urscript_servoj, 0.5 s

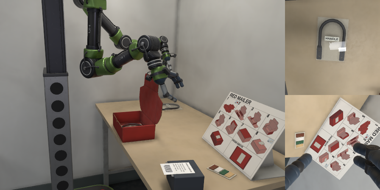R joints 55 -12 129 -4 -93 -82, 363 -489 321, 71 0 -70, 57 58 58, 65, tips 0 -42 145, 12 40 147, -12 41 147. L joints 12 40 57 41 -102 72, 704 277 287, 15 -3 -99, -15 -99 0, 126, tips 0 96 132, 12 -94 133, -12 -95 133. Torso joints 829. Base. Camera -141 -1392 553, 35 91 -24, 94 -35 2
servoj([0.9554, -0.2126, 2.2577, -0.0670, -1.6270, -1.4333]) # right
rq_move(123) # right
set_thumb([0.000, -0.042, 0.145]) # right
set_index([0.012, 0.040, 0.147]) # right
set_middle([-0.012, 0.041, 0.147]) # right
servoj([0.2174, 0.6911, 0.9959, 0.7200, -1.7799, 1.2627]) # left
rq_move(0) # left
set_thumb([0.000, 0.096, 0.132]) # left
set_index([0.012, -0.094, 0.133]) # left
set_middle([-0.012, -0.095, 0.133]) # left
set_torso([0.829])
set_base([0.000, 0.000, 0.0000])

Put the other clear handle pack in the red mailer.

servoj([0.9554, -0.2135, 2.2527, -0.0670, -1.6213, -1.4331]) # right
rq_move(122) # right
set_thumb([0.000, -0.041, 0.146]) # right
servoj([0.2165, 0.6909, 0.9898, 0.7189, -1.7753, 1.2592]) # left
set_index([0.012, -0.095, 0.133]) # left
set_middle([-0.012, -0.094, 0.133]) # left
set_torso([0.817])
set_base([0.000, 0.000, 0.0001])
